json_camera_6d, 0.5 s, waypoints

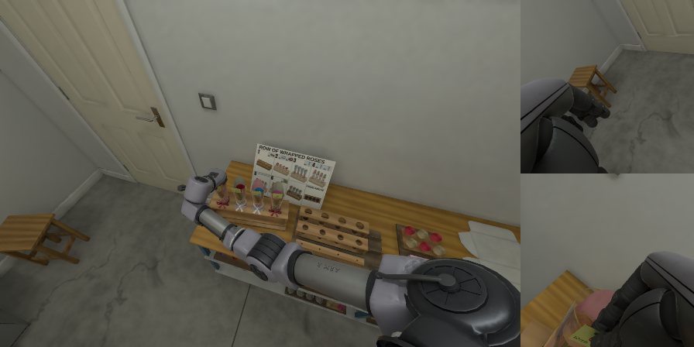R -192 51 867, 2 48 88, 18 -86 47, 0, tips 14 37 125, 21 49 125, 5 52 126, -11 41 62, -27 39 55. L -475 528 464, 0 62 79, 74 53 -41, 96, tips 15 12 123, 26 -105 124, 5 -106 125, -16 -106 122, -40 -102 103. Base. Head -48 52. Camera 1024, 0 -61 -79
{"right": {"position": [-0.192, 0.051, 0.867], "rotation": [-0.983, -0.152, 0.106, 0.184, -0.863, 0.470], "gripper": 0.000, "thumb": [0.014, 0.037, 0.125], "index": [0.021, 0.049, 0.125], "middle": [0.005, 0.052, 0.126], "ring": [-0.011, 0.041, 0.062], "little": [-0.027, 0.039, 0.055]}, "left": {"position": [-0.475, 0.528, 0.464], "rotation": [0.668, -0.587, 0.458, 0.744, 0.527, -0.411], "gripper": 0.096, "thumb": [0.015, 0.012, 0.123], "index": [0.026, -0.105, 0.124], "middle": [0.005, -0.106, 0.125], "ring": [-0.016, -0.106, 0.122], "little": [-0.040, -0.102, 0.103]}, "base": [0.000, 0.000, 0.000], "head": [-0.839, 0.908]}

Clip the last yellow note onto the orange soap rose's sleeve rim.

{"right": {"position": [-0.192, 0.051, 0.867], "rotation": [-0.983, -0.152, 0.106, 0.184, -0.863, 0.470], "gripper": 0.011, "thumb": [0.015, 0.031, 0.125], "index": [0.022, 0.059, 0.125], "middle": [0.005, 0.059, 0.126], "ring": [-0.011, 0.041, 0.063], "little": [-0.027, 0.039, 0.056]}, "left": {"position": [-0.475, 0.528, 0.464], "rotation": [0.668, -0.587, 0.458, 0.745, 0.526, -0.411], "gripper": 0.096, "thumb": [0.015, 0.012, 0.123], "index": [0.026, -0.105, 0.124], "middle": [0.005, -0.106, 0.125], "ring": [-0.016, -0.106, 0.122], "little": [-0.040, -0.102, 0.103]}, "base": [0.000, 0.000, 0.000], "head": [-0.838, 0.908]}
